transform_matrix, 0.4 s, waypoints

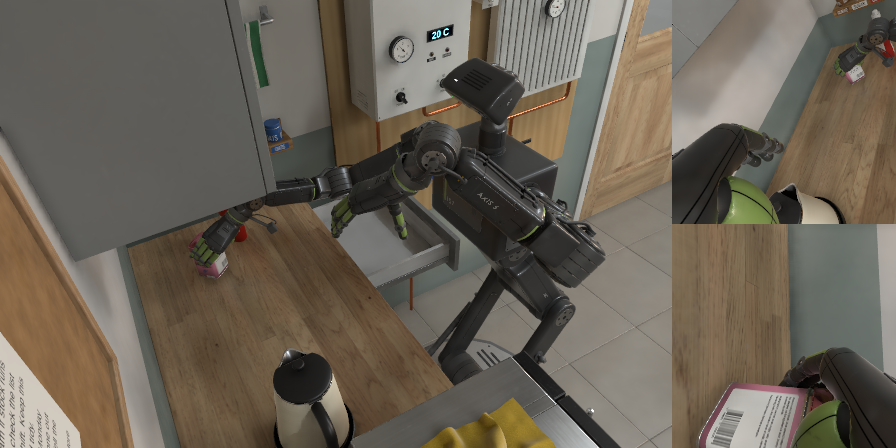R 714 -372 989, 41 -46 -79, 76 65 1, 68, tips 16 1 126, 21 82 125, 4 84 125, -13 85 122, -28 102 104. L 471 202 1386, 4 -5 -100, -75 66 -7, 96, tips 15 12 123, 21 -106 124, 4 -106 125, -13 -107 122, -28 -104 102. Base. Camera 807 869 2002, -29 -73 -62, -89 44 -9
right matrix: -0.508 0.760 0.406 0.714 0.604 0.650 -0.462 -0.372 -0.615 0.011 -0.789 0.989; gripper: 0.068; thumb: 0.016 0.001 0.126; index: 0.021 0.082 0.125; middle: 0.004 0.084 0.125; ring: -0.013 0.085 0.122; little: -0.028 0.102 0.104
left matrix: -0.663 -0.747 0.044 0.471 -0.748 0.662 -0.051 0.202 0.009 -0.066 -0.998 1.386; gripper: 0.096; thumb: 0.015 0.012 0.123; index: 0.021 -0.106 0.124; middle: 0.004 -0.106 0.125; ring: -0.013 -0.107 0.122; little: -0.028 -0.104 0.102
base: 0.000 0.000 0.000

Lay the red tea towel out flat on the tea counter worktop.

right matrix: -0.507 0.760 0.405 0.713 0.604 0.649 -0.462 -0.372 -0.615 0.010 -0.788 0.986; gripper: 0.052; thumb: 0.014 0.029 0.125; index: 0.021 0.066 0.123; middle: 0.004 0.077 0.124; ring: -0.012 0.079 0.121; little: -0.028 0.103 0.103
left matrix: -0.664 -0.747 0.044 0.470 -0.748 0.662 -0.052 0.202 0.010 -0.067 -0.998 1.386
base: 0.000 0.000 0.001
